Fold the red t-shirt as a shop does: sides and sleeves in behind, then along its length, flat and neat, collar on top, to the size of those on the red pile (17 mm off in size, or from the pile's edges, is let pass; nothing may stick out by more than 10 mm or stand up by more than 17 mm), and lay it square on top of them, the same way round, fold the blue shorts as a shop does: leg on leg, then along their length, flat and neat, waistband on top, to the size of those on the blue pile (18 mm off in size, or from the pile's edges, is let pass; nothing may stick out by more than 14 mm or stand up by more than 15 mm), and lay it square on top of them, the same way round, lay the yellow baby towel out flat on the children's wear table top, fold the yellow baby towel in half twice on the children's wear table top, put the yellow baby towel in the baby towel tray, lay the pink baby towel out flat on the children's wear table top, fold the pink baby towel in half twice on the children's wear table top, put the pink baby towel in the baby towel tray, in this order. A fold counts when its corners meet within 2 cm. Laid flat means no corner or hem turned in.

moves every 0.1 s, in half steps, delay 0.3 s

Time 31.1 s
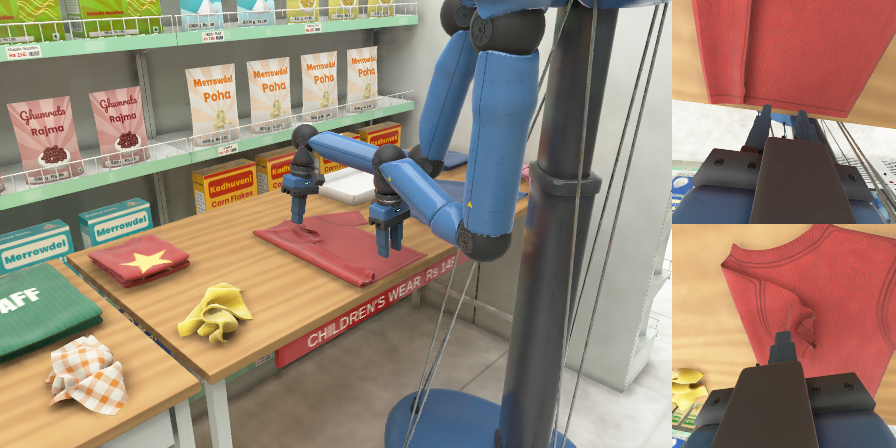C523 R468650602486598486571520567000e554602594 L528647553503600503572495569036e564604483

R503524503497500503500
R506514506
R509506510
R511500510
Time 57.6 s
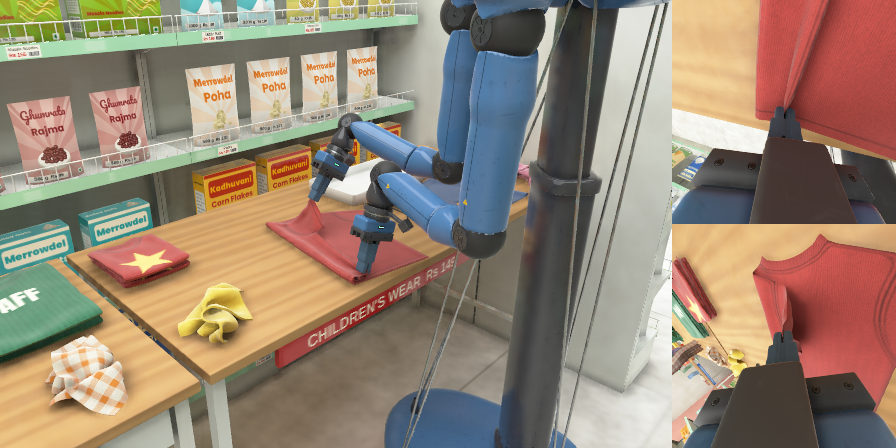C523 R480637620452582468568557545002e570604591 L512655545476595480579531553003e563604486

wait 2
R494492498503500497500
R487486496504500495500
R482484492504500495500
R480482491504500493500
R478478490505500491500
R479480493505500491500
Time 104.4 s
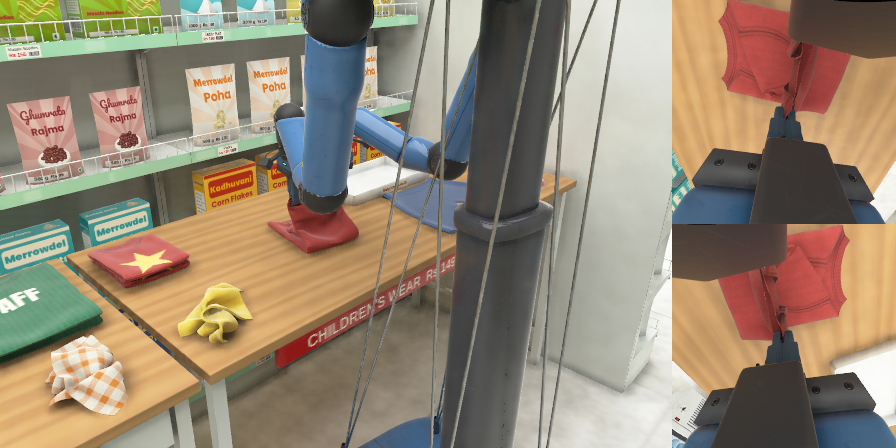C523 R492633618490599500444494582004e561592569 L468633601504599510557506418004e489592520

R481530532493500496500 L480530529493500496500
R482528530493500496500 L480530529493500496500
R480526529493498496500 L480528529493500496500
R480524527495498496500 L482526528495502496500
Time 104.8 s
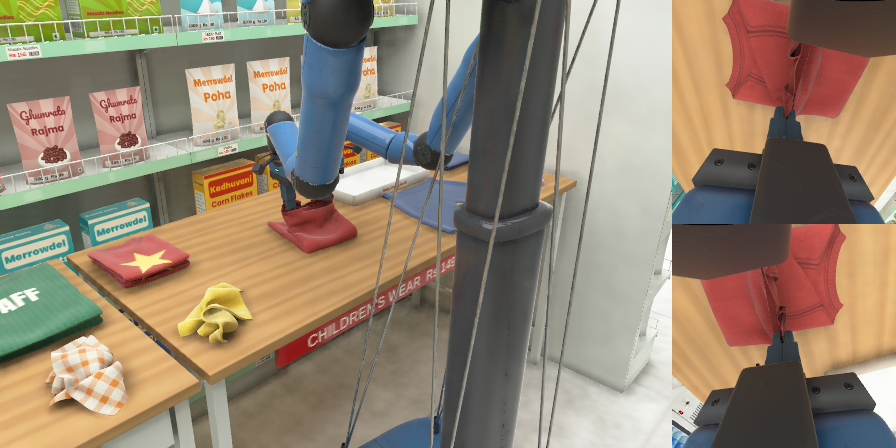C523 R488639624493600495444501583004e554588577 L464639608507600504557499418004e484588529

R481524525495500496500 L483524526495502496500
R484522522495500496500 L484520522495500496500
R486518523497500497500 L484518522497500497500
R487516521498500499500 L485516520497500497500
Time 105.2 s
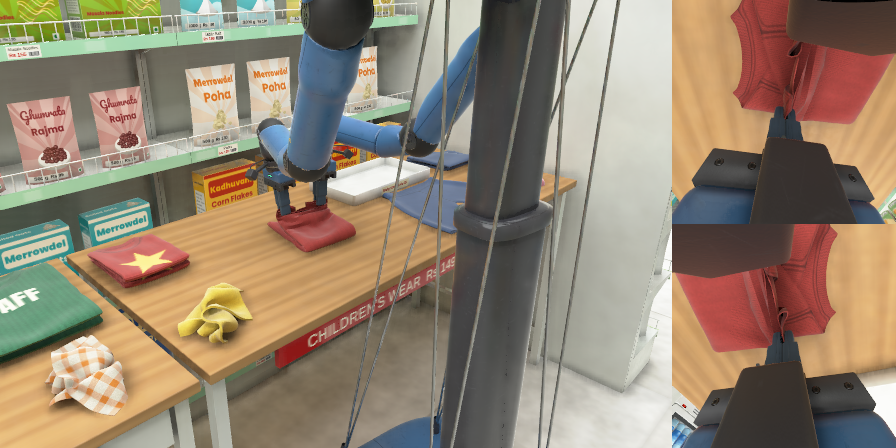C523 R484645630497599489443507582004e546581584 L459646614511599499556493417004e480581539

R488512517498500499500 L489512515
R493506508 L493508508
R497502501 L497502503500500500500
R500500500500500500500
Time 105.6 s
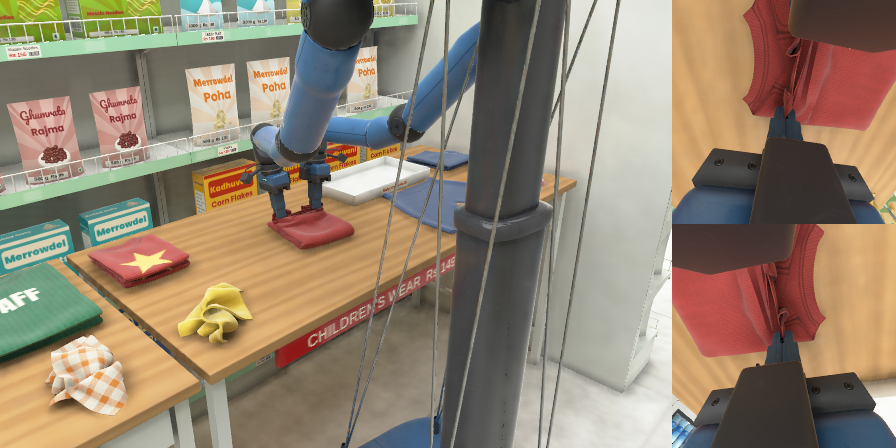C523 R481649635499599487443510582004e540574591 L456650618513599496556489418004e476573547

R500498500
hold
hold
R499500502 L499500502
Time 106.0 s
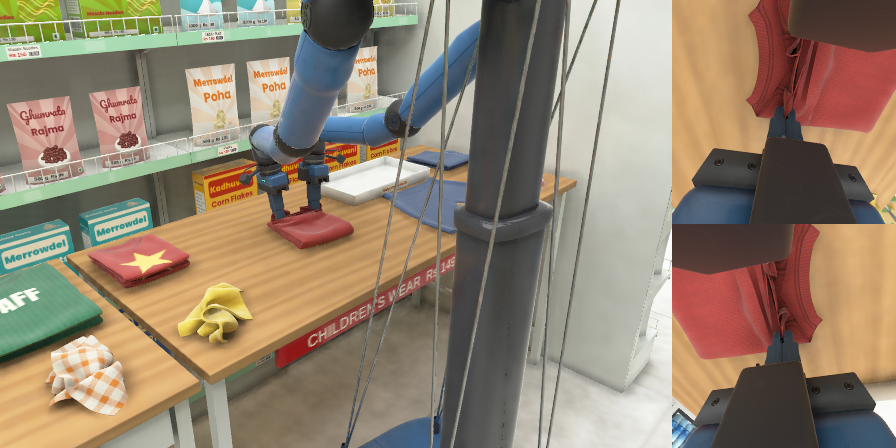C523 R480650635499599486443511582004e539573592 L456650619513599496556489418004e475572548

R497502503 L497502503
R496502505 L496502505
R498500506 L496500507
hold
R499500502 L500500500
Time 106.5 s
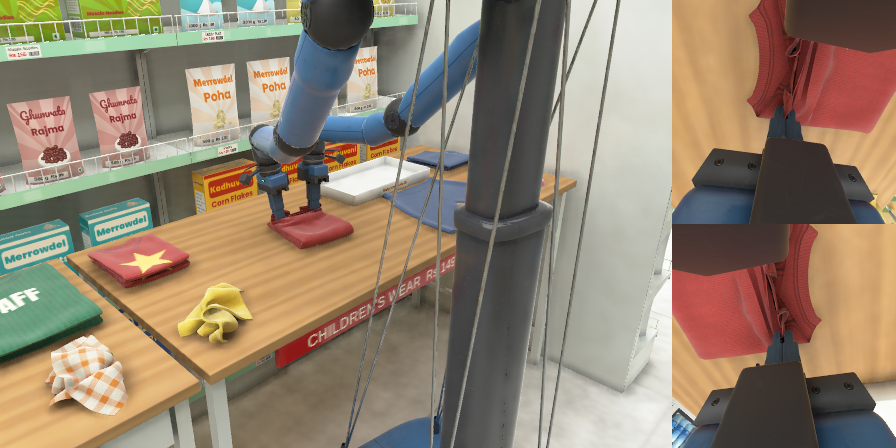C523 R480650636499599486443511582004e538572592 L455650619513599496556489418004e475571550

hold
hold
hold
hold
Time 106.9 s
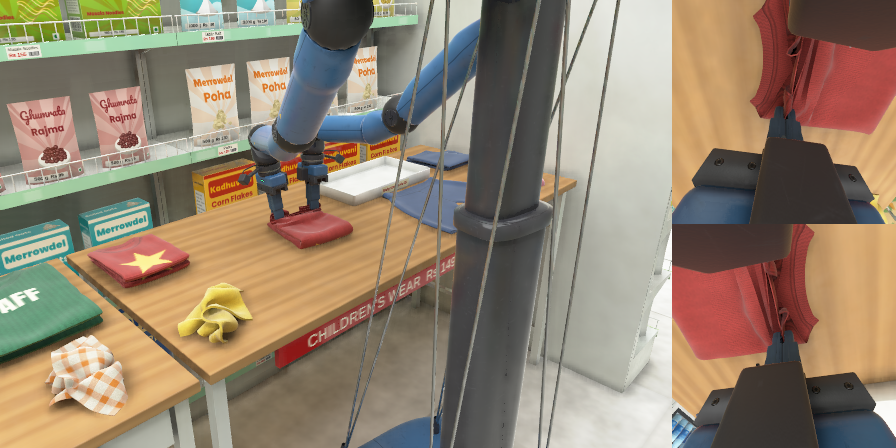C523 R479650636499599486443511582004e538571593 L455650620513599496556489418004e474570550

R500500500500500500503 L500500500500500500503
R500498500500500500506 L500500500500500500506
L499498502
R499500502502500501514 L499496502502500501511
R497500503 L497498503
R497498503502500501504 L497500503501500503504
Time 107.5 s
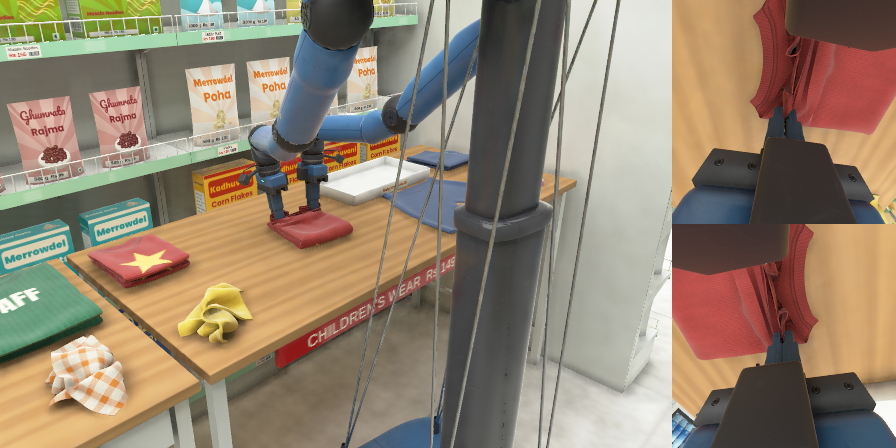C523 R479650636499599486443511582010e538571593 L455651620513599496556489418010e474570551

R496498507505500504500 L496498507505500504500
R492498510508500507500 L494498511509500505500
R489498515510500508500 L490498516510498508500
R484496522512502508508 L487498521512498508508
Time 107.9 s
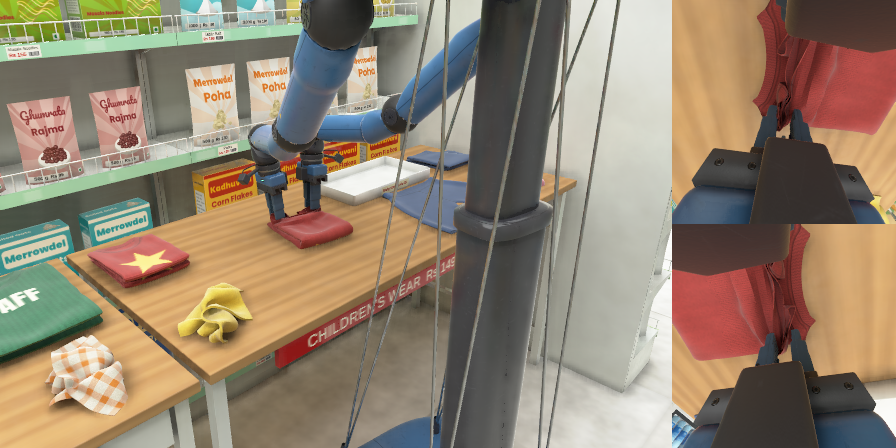C523 R478650638497599489443507582022e538571593 L454650622511599499556493417022e475571550

R483496524514502509500 L483496524514500509500
R483496524514502509500 L481496525514498509500
R483494526514502509500 L481494525513498511500
R483490524515502511500 L483488524515498511500
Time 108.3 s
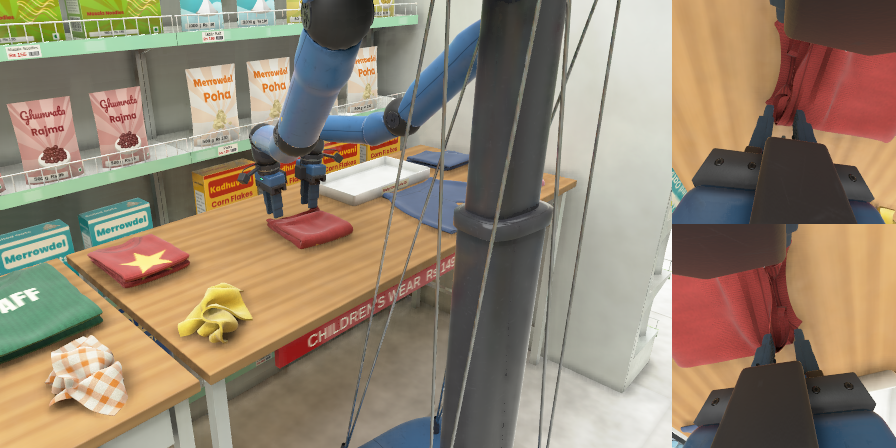C523 R475649642491600498444497583030e539573592 L451650626506600508557503418030e475572548

R488484517515502511500 L490484518516498510500
R492478510514500509500 L492480510514498509500
R496472505509500505500 L496472505508500507500
R499468502505500504500 L500468500503500503500
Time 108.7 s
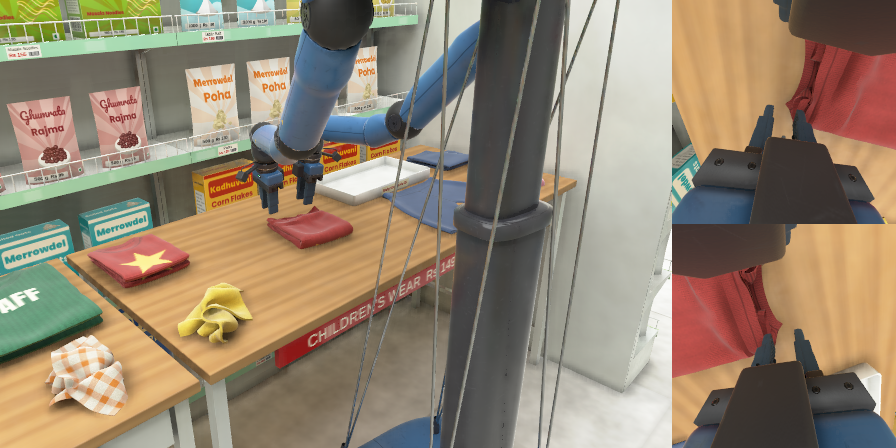C523 R472647648483598510446482582030e541575590 L447647631497598520557518420030e476575546

R500464500 L501466498504500501500
R500462500502500501500 L500464500
R500464500 L500464500501500503500
R501470498502500501500 L500468500
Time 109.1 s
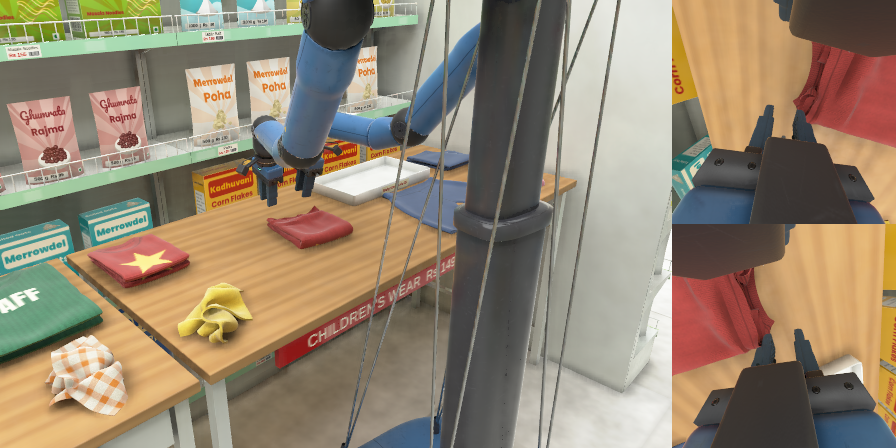C523 R472640648480597514446478581030e544578587 L447641631495597524557522421030e478578543

R500480500 L502482501
L500494500
hold
hold
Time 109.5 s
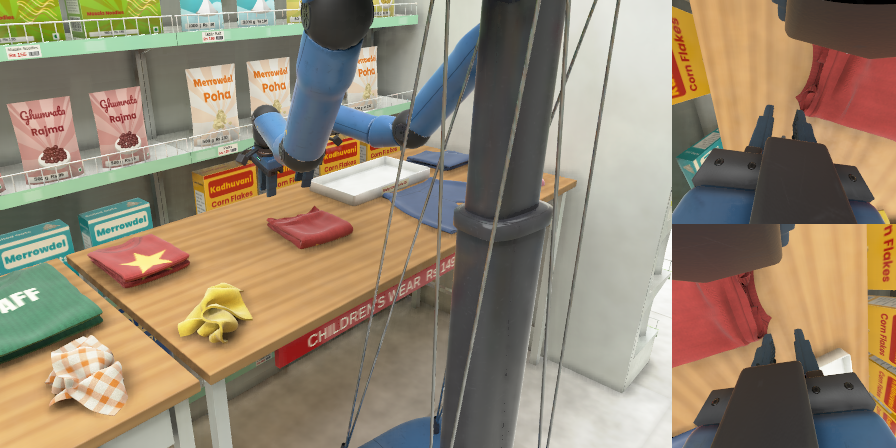C523 R471634648480597515446476581030e544579587 L447634631493597524557524421030e478578542

hold
hold
L501498498
hold
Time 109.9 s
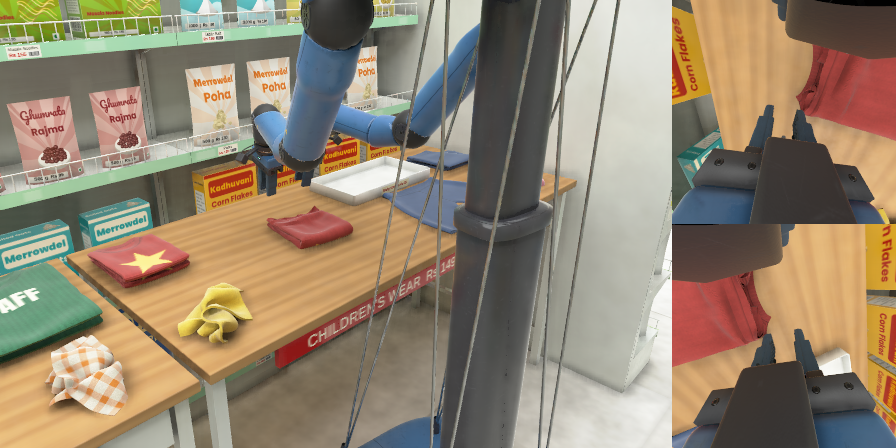C523 R471634648480597515446476581030e544579587 L447634632493597524557523421030e478578542

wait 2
R514498503499500502500 L508500494500500500505
R530496506 L518500491498500499510
R540494507501500504500 L523500489496500499500
R544492508501500504504 L523500487494500498518
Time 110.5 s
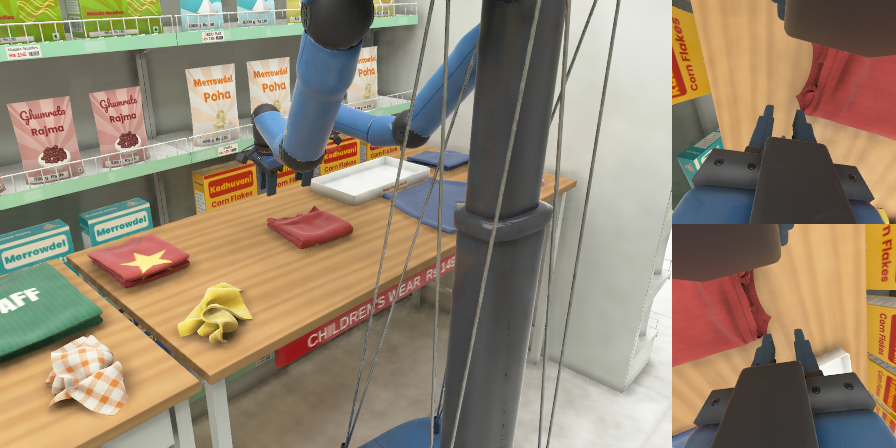C523 R472634648479597515447476581030e545579587 L448634631494597524557523421030e479579541

R546492509501500504500 L526502486494500500500
R550492508501500504500 L526504486494500500508
R553494505500500506500 L529504484494500498500
R558494505500500506507 L529504484494500498509
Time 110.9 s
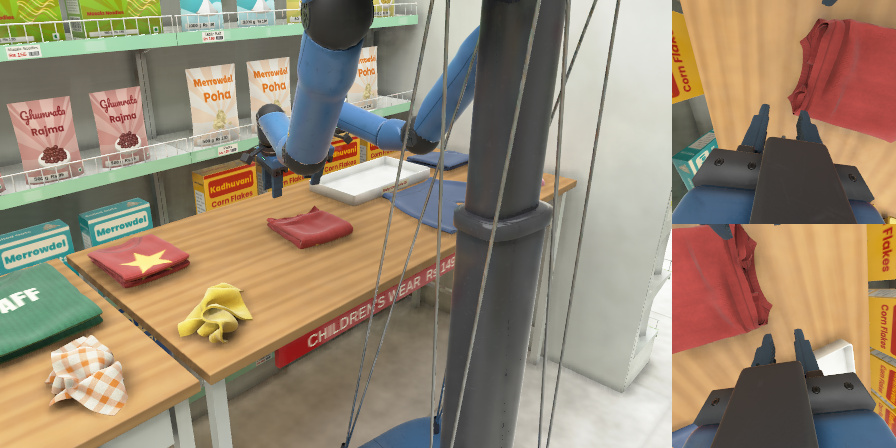C523 R482632650476596515447474581030e552584585 L453635628494598520557520420048e481580540

R563494502501500504500 L529508482494500498500
R563492500501500504500 L529508482492500497509
R565494496500500506500 L529510484492500499500
R563496494500498506505 L529512484492500499510
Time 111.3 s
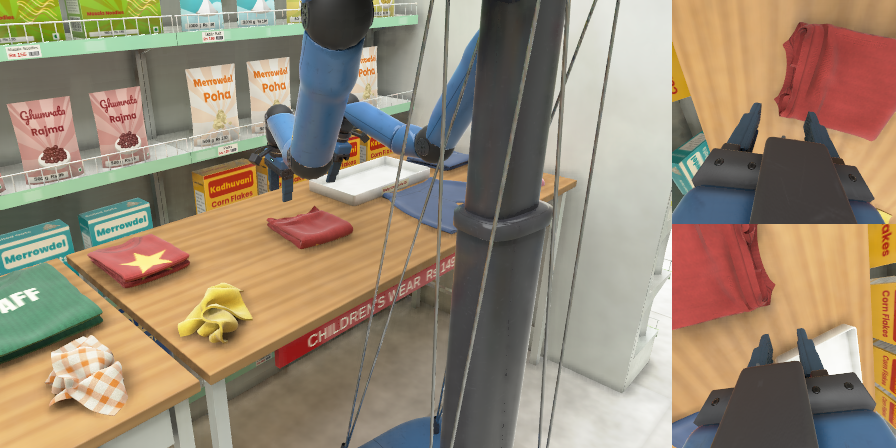C523 R493631651472595515448472581037e561589581 L458636625495598517557516419065e484582538

R563498489502498507500 L527512484492500497500
R565500484503500505503 L526512486492500497510
R566500480505500504500 L526514486492500499500
R566500480507500504503 L522516486492500499500
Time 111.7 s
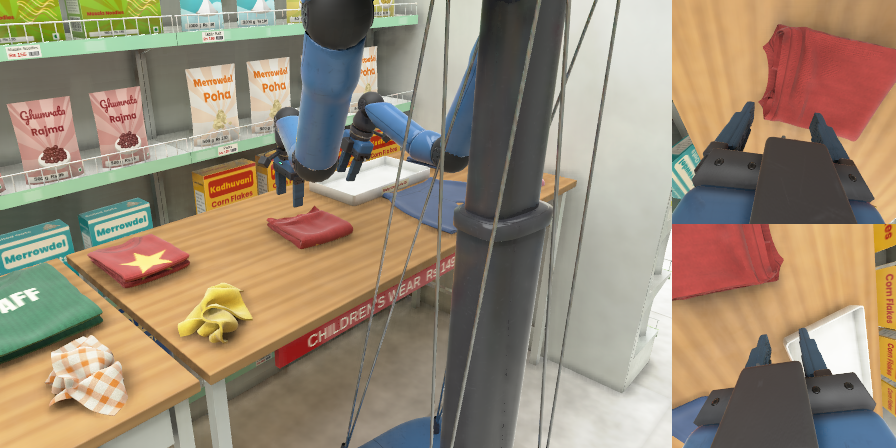C523 R509630650467593516449468580042e571593575 L466639621496599510557510419084e486583537

R565500477505500504500 L520516490494500498500
R563500475505498504500 L520516492
R562500472505498504500 L518520491498500499500
R563500470505500504506 L513522492497500497500
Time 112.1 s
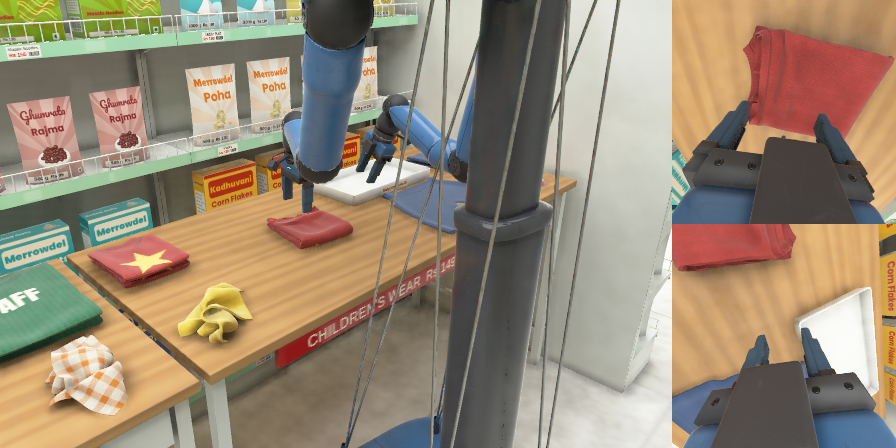C523 R524630645464591520451463579048e580597564 L471642618497600504557505418094e488584537

R561500470505500504500 L513522492
R555500468505498504500 L513522494498500499500
R551500469506498502500 L511524493498500499500
R550500470506500502506 L508524494
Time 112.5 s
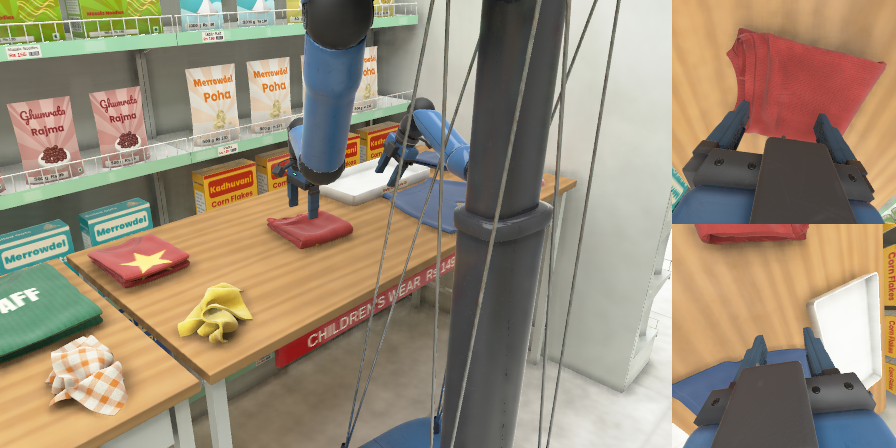C523 R536630639461589523451459577054e586598551 L474646617499600503557503418094e489584536

R546500471503500503500 L508524494498500499500
R541500472503500503500 L508520496
R535502476 L505518497499500497500
R529502478502500501500 L503516499
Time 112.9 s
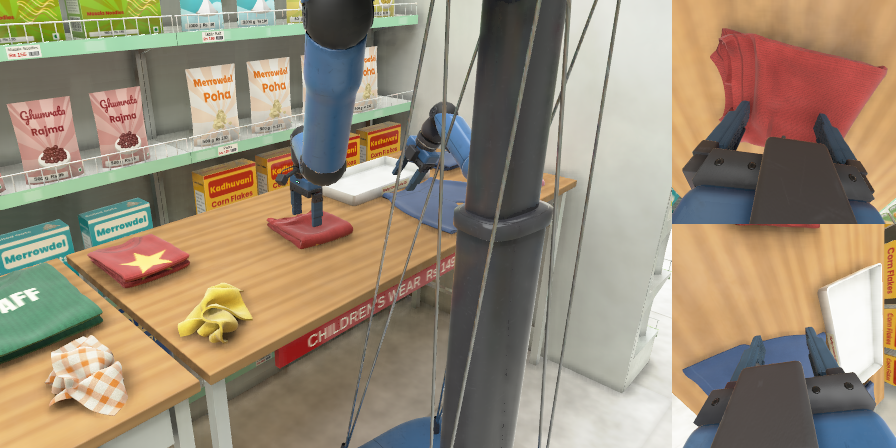C523 R549629632458587526452454575060e588597540 L476653615499600501557501418094e490584536

R515500486
hold
hold
hold
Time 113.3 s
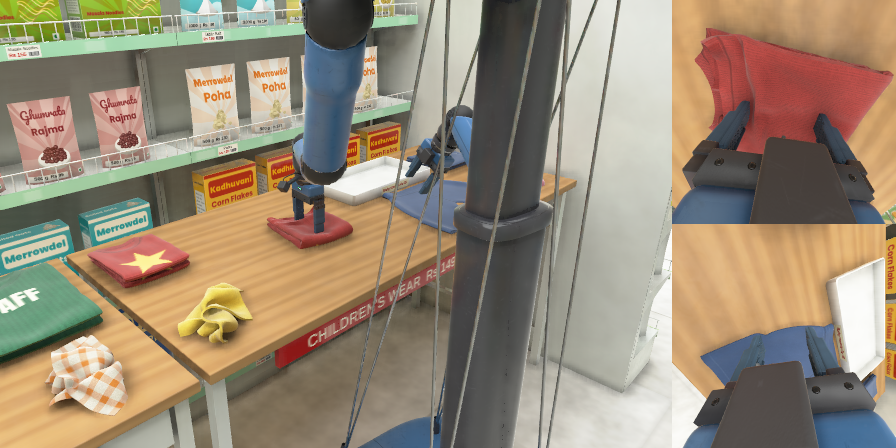C523 R555630627457586528452452574060e588596533 L477656615500600500557500418094e490584537

hold
L501500498
hold
hold
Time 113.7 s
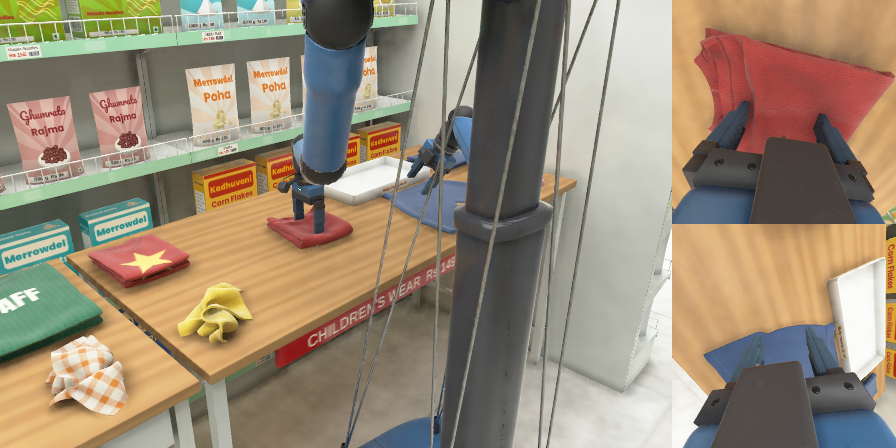C523 R555630627457586528452452574060e588596533 L477656615500600500557500418094e490584537

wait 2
L500502500
L500504500
L500502500500494500500
L501500498500486500500
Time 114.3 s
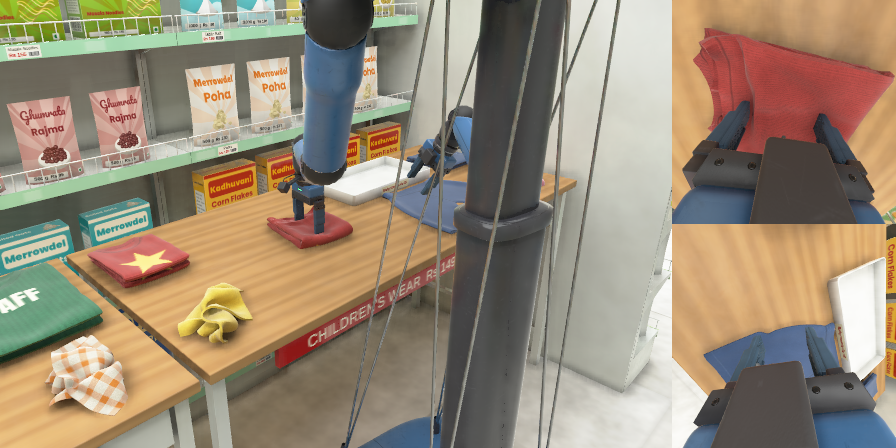C523 R555630627457586528452452574060e588596533 L477656615500600500557500418094e490584536

L501500496500480500500
L502502494500476500500
L503500492500476500500
L503500492500476500500
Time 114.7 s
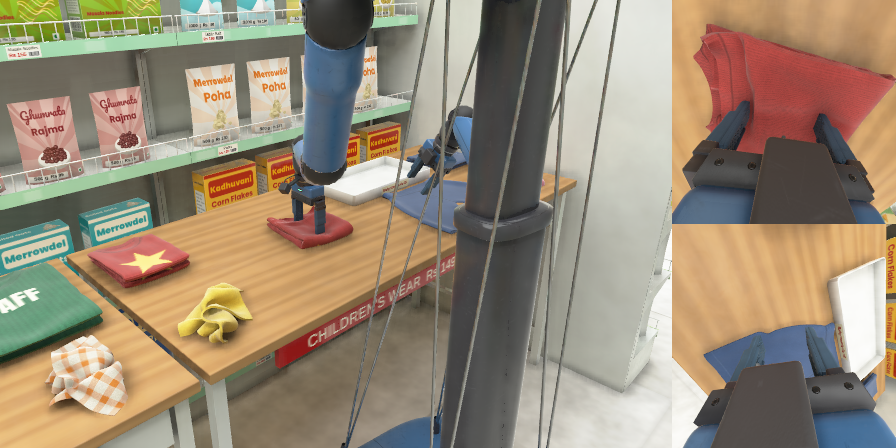C523 R555630627457586528452452574060e588596533 L477656614500600500567500425094e490584536

L501500490500476500500
L501500490500476500500
L501500490500474500500
L501500490500476500500
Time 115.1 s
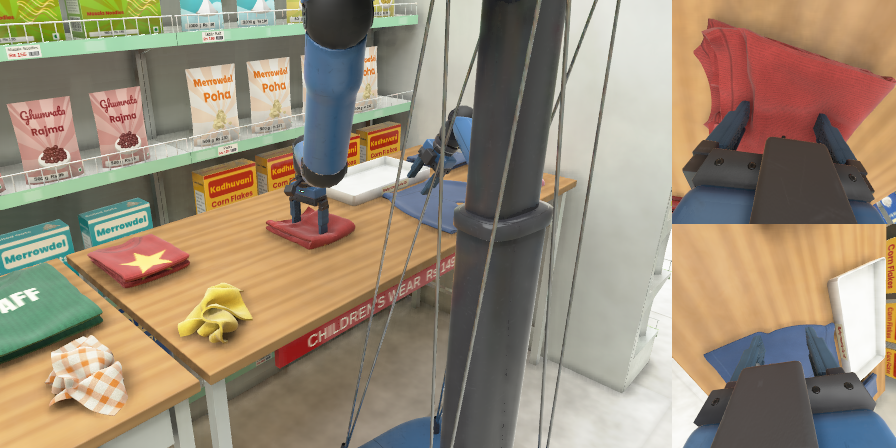C523 R555630627457586528452452574060e588596533 L478656613500600500578500437094e490586534

hold
L501502498500496500500
hold
hold
